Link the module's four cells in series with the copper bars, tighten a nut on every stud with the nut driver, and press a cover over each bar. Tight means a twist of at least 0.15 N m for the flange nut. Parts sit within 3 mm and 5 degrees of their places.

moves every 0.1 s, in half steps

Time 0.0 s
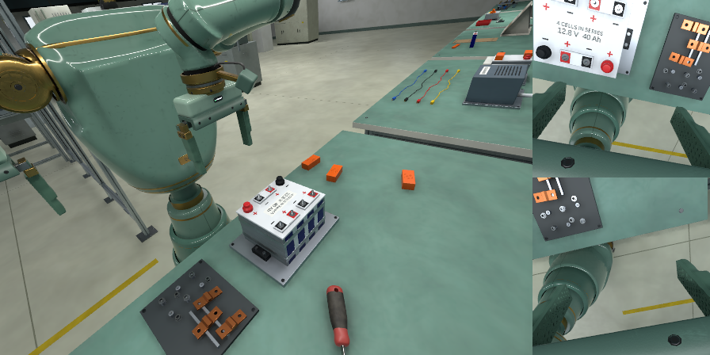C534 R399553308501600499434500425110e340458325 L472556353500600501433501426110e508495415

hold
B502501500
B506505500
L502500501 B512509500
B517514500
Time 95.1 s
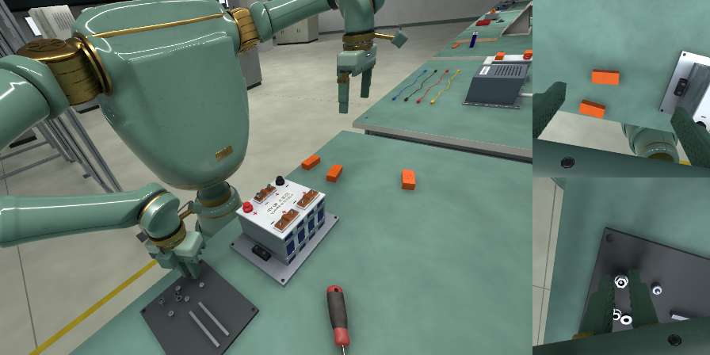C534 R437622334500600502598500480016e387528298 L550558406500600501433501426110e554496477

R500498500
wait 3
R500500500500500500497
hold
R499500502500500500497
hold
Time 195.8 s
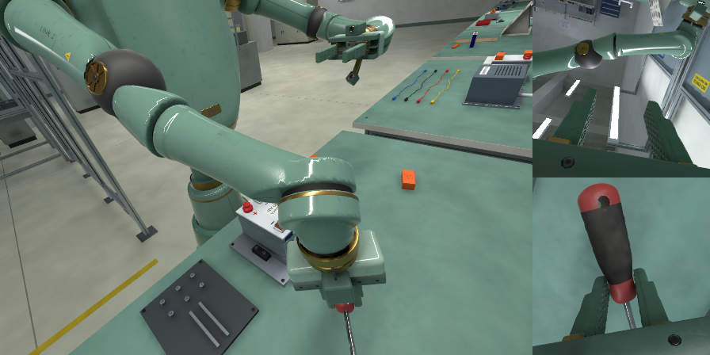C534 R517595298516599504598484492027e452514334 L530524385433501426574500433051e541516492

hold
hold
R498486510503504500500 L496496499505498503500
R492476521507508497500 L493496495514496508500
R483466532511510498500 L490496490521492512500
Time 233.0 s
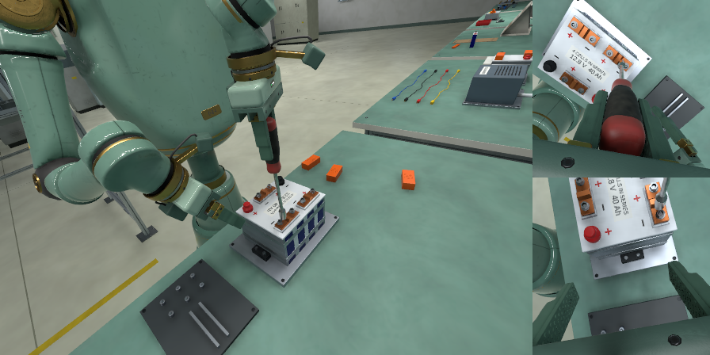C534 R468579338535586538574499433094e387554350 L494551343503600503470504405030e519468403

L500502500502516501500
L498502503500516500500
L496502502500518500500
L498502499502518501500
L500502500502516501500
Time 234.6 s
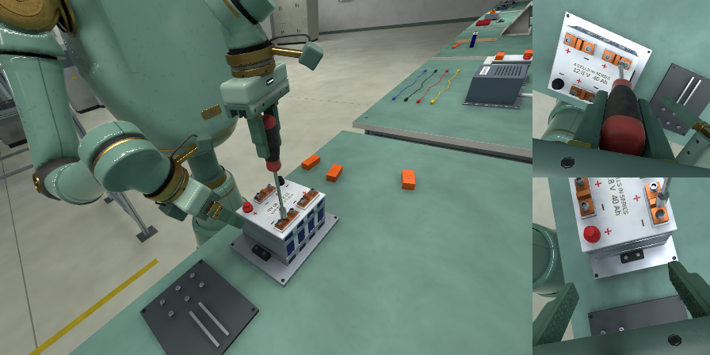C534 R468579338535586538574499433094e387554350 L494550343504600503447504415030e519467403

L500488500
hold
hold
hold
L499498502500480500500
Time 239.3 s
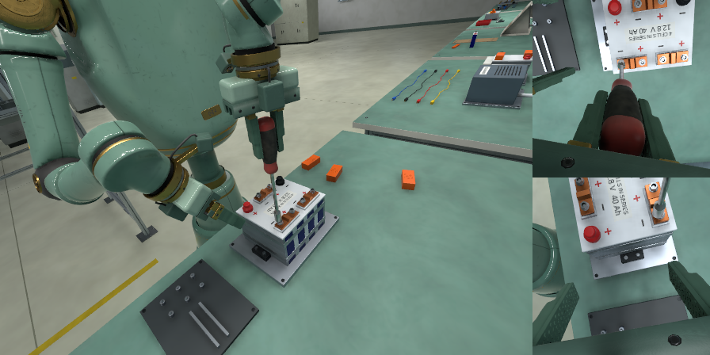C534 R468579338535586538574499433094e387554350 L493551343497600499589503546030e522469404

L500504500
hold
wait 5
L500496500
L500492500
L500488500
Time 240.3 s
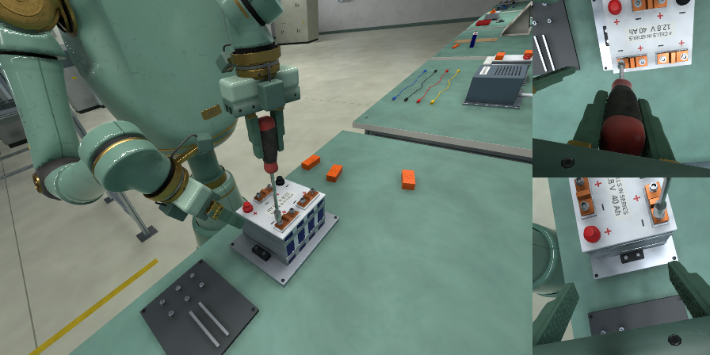C534 R468579338535586538574499433094e387554350 L494550342497600499589503546030e522469405

L499488502
L499490502
L499494502
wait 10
L500498500
hold
hold
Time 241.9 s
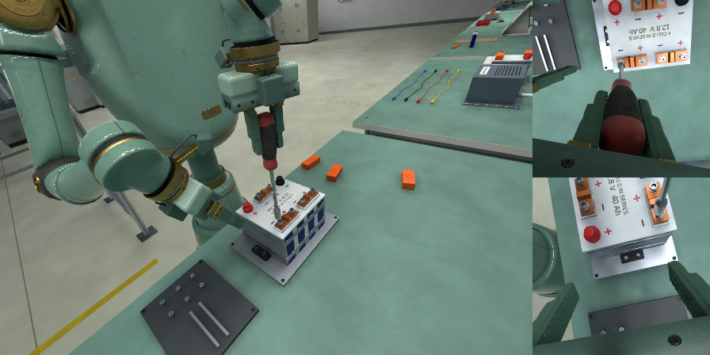C534 R468579338535586538574499433094e387554350 L494549342497600499589503546030e522468405

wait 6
L502502501
hold
L499504502
L499504502
L499504502
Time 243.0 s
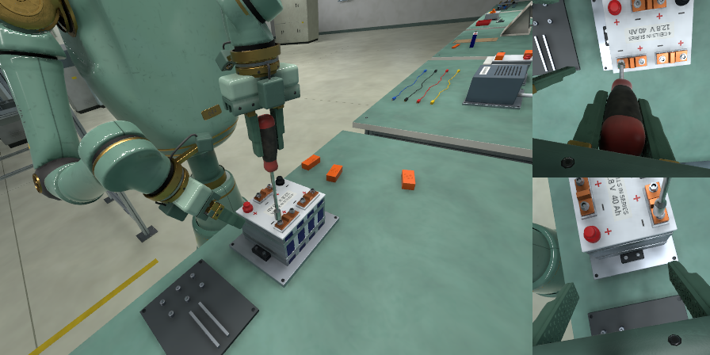C534 R468579338535586538574499433094e387554350 L494550343497600499589503546030e522468405

L500504500
L500504500
L499504502
L499504502
L499504502
L500504500
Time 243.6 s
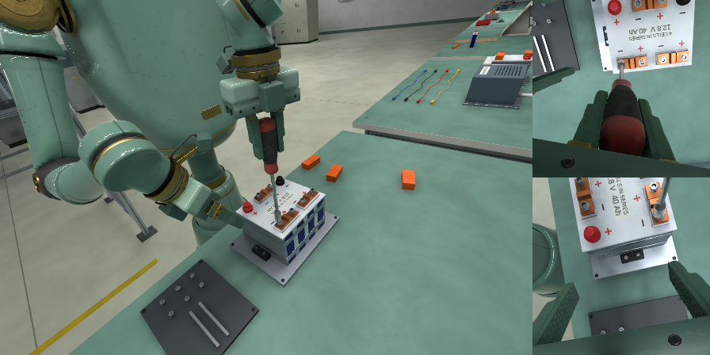C534 R468579338535586538574499433094e387554350 L494551343497600499589503546030e522469404

hold
hold
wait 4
L500496500
L500492500
L500488500
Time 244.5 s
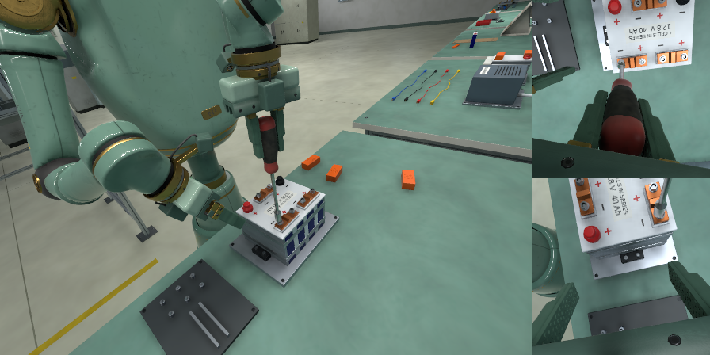C534 R468579338535586538574499433094e387554350 L494550342497600499589503546030e522469405

L499486502
L497488500
hold
hold
hold
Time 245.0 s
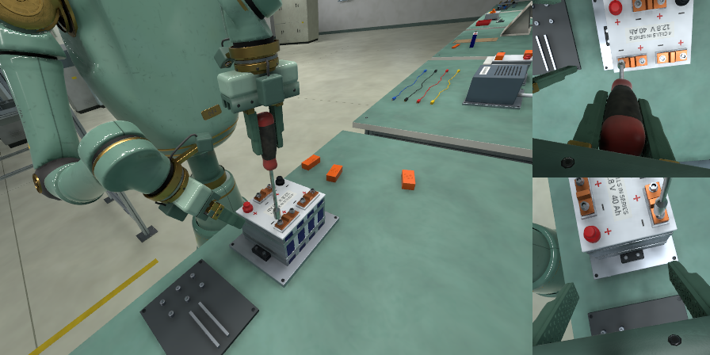C534 R468579338535586538574499433094e387554350 L493549342497600499589503546030e521468405

L502498504499516502500
L500498503500544500500
L500498503500564500500
L500498500500570500500
L500498500500556500500
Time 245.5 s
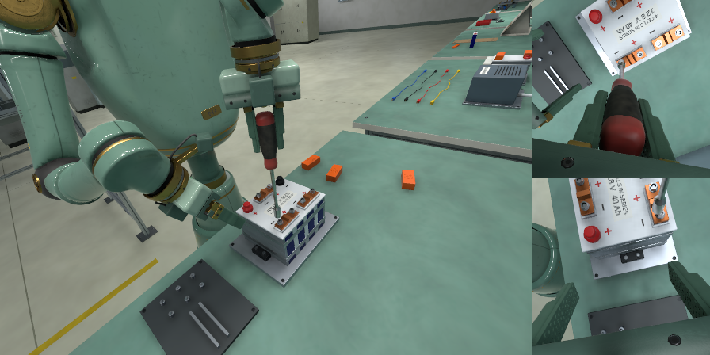C534 R468579338535586538574499433094e387554350 L494549343496600500600504503030e522468405

L499500502500528500500
hold
hold
L500498500
L500498500500500500500
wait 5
L502498501
hold
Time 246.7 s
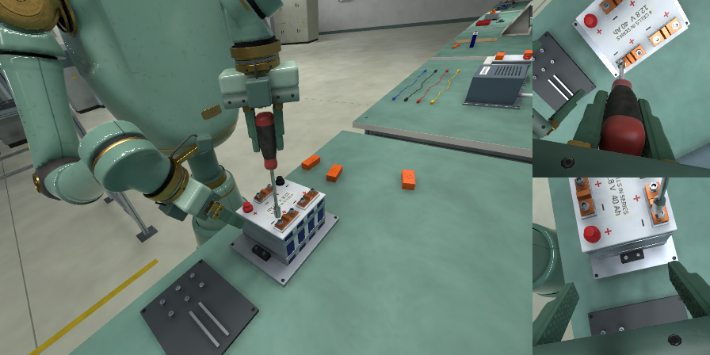C534 R468579338535586538574499433094e387554350 L494549343496600501600504496030e521468405

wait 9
L499498502
hold
hold
hold
hold
hold
L500500500
L500502500
L499504502
L499504502
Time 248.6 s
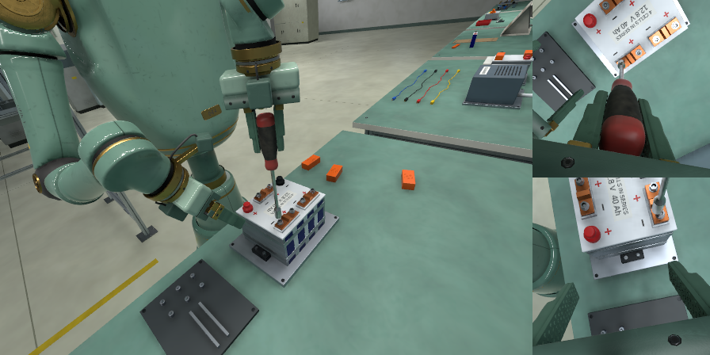C534 R468579338535586538574499433094e387554350 L494549343496600501600504496030e521468405

L499504502
L500504500
L500504500
L499504502
L499504502
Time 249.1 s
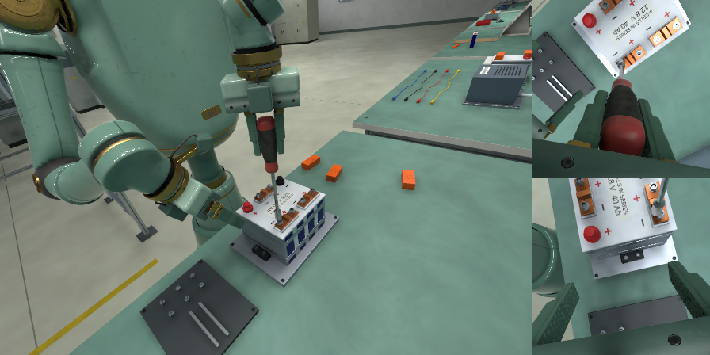C534 R468579338535586538574499433094e387554350 L494551343496600501600504496030e521469404

hold
L500502500
L500504500
L499506502
hold
L502504501
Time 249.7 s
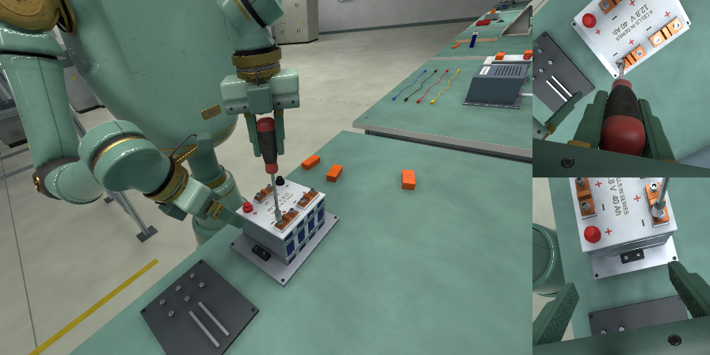C534 R468579338535586538574499433094e387554350 L494551343497600501600503496030e521469404

L502504501
hold
hold
L499502502
hold
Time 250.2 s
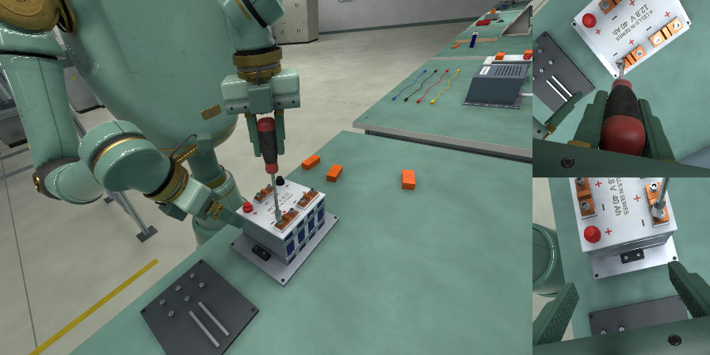C534 R468579338535586538574499433094e387554350 L494551343497600500600504496030e521469404

L500500500
hold
L499498502
hold
L499498502
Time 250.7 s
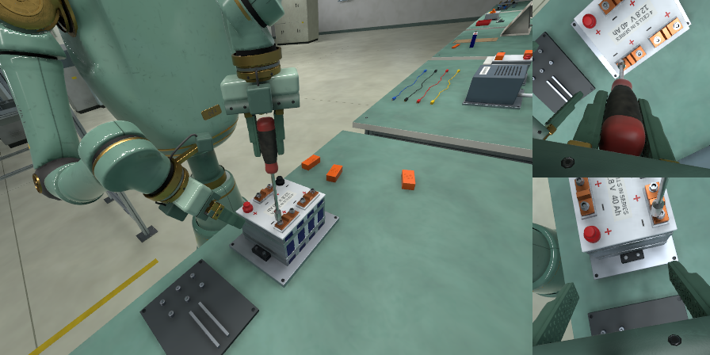C534 R468579338535586538574499433094e387554350 L494551343497600501600504496030e521469404

L498498503
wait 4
L500500500
L500502500
L500504500
hold
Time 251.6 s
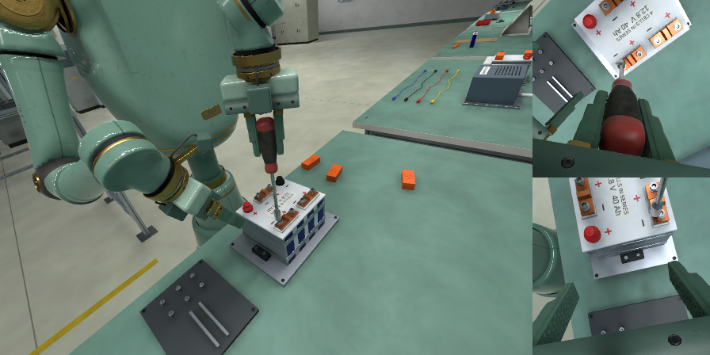C534 R468579338535586538574499433094e387554350 L493551343496600501600504496030e521469404

L500504500500504500500
L500504500500512500500
L500504500500518500500
L500504500500520500500
L499504502500520500500
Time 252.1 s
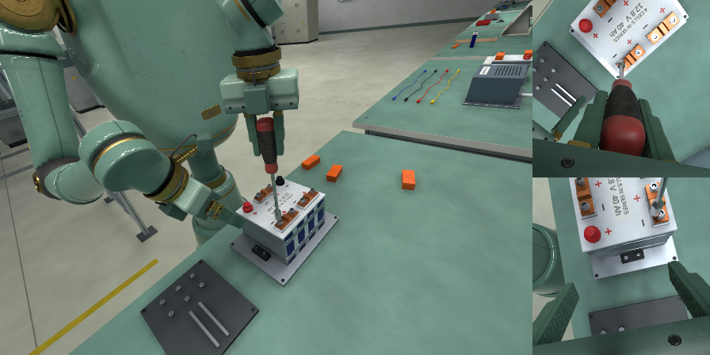C534 R468579338535586538574499433094e387554350 L494551343497600502599504484030e521469404

L499504502500520500500
L499504502500520500500
L499502502500520500500
L497504500500520500500
L496504502500520500500
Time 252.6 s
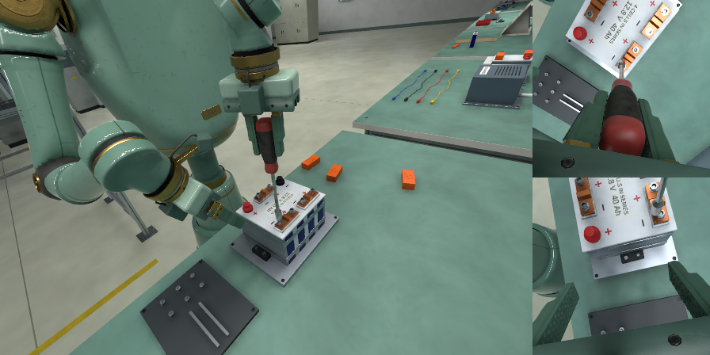C534 R468579338535586538574499433094e387554350 L493551343498600502594503467030e521469404

L499504504499520502500
L502504501500520503500
L500502503500514503500
L497502500502508501500
L497500500
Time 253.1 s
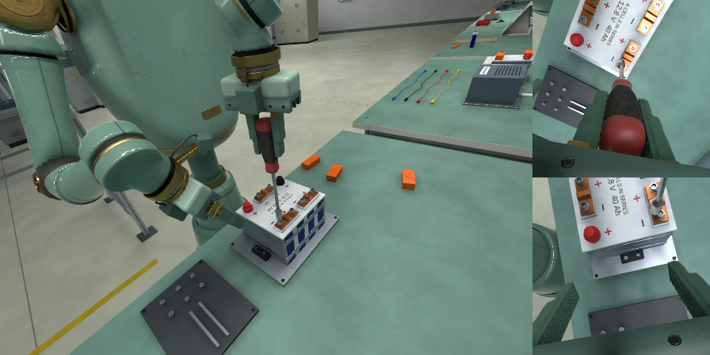C534 R468579338535586538574499433094e387554350 L494551343498600502589503455030e521469404

hold
L499498502
L500498503
L500498503
hold
L499498502
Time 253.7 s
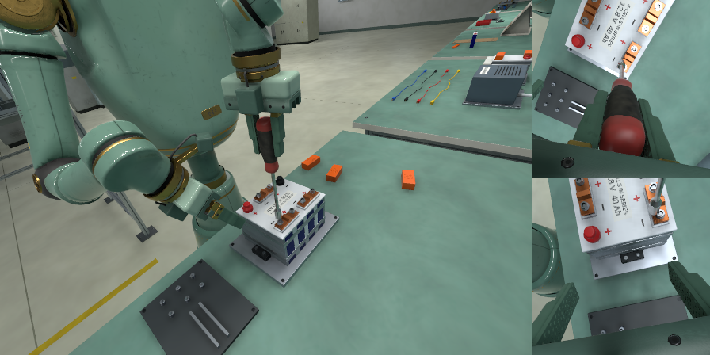C534 R468579338535586538574499433094e387554350 L493551344497600502589504455030e521469404

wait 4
L500502500
L502504501
L502506501
L502506501500496500500
L502504501500488500500
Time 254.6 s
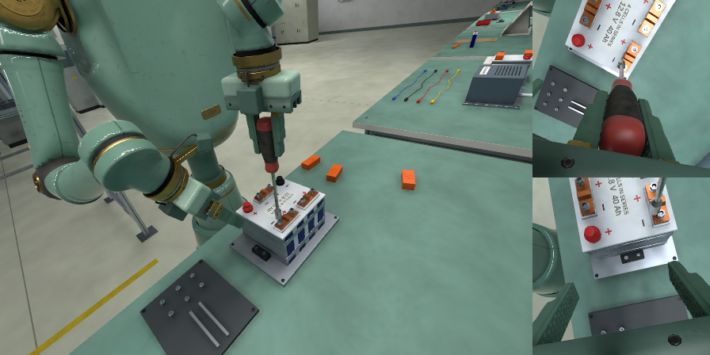C534 R468579338535586538574499433094e387554350 L494551344497600502590504457030e521469404

L502504501500482500500
L497504500500480497500
L497504500500480497500
L503504500500482500500
L503504500500482500500
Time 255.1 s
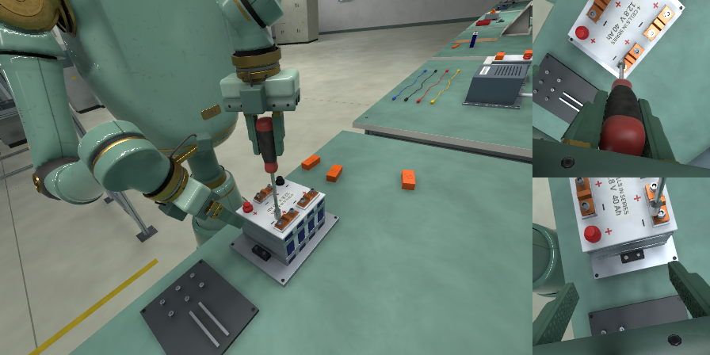C534 R467579338535586538574499433094e387554350 L494551343496600502596504473030e521469404

L503504500500480500500
L499504502500480497500
L499504502500480497500
L499502502500480497500
L503504500500480500500
